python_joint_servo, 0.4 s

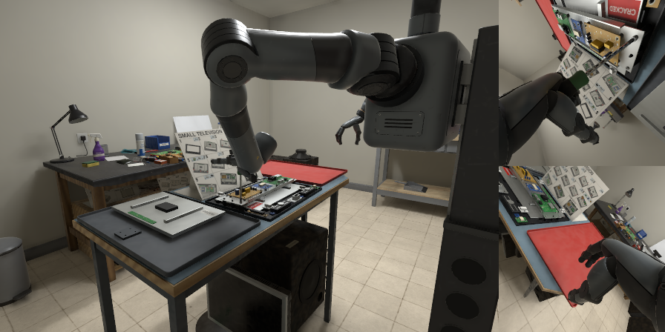R joints -43 98 15 82 -36 48 107, 447 -535 184, 0 1 -100, 86 51 0, 63, tips 16 7 123, 27 86 125, 6 86 125, -16 86 121. L joints 73 78 -115 119 -43 -47 44, 580 195 178, 92 34 -19, -30 93 21, 29, tips 17 6 124, 24 -40 68, 6 -39 65, -13 -38 60. Torso joints 740. Base. Camera -131 809 370, 67 -71 -22, -73 -69 -1
right.servo_j([-0.745, 1.703, 0.256, 1.437, -0.626, 0.831, 1.864])
right.gripper.move(0.063)
right.move_thumb(0.016, 0.007, 0.123)
right.move_index(0.027, 0.086, 0.125)
right.move_middle(0.006, 0.086, 0.125)
right.move_ring(-0.016, 0.086, 0.121)
left.servo_j([1.273, 1.363, -2.003, 2.075, -0.747, -0.823, 0.762])
left.gripper.move(0.029)
left.move_thumb(0.017, 0.006, 0.124)
left.move_index(0.024, -0.040, 0.068)
left.move_middle(0.006, -0.039, 0.065)
left.move_ring(-0.013, -0.038, 0.060)
torso.move(0.740)
base.move(0.000, 0.000, 0.000)

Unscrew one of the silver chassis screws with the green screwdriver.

right.servo_j([-0.743, 1.704, 0.252, 1.435, -0.623, 0.831, 1.862])
right.gripper.move(0.062)
right.move_thumb(0.017, 0.008, 0.123)
right.move_index(0.027, 0.085, 0.125)
right.move_middle(0.006, 0.087, 0.125)
left.servo_j([1.256, 1.317, -1.998, 2.117, -0.593, -0.996, 0.671])
left.gripper.move(0.031)
left.move_index(0.024, -0.041, 0.066)
left.move_middle(0.006, -0.041, 0.060)
left.move_ring(-0.013, -0.039, 0.059)
base.move(0.000, 0.000, 0.001)
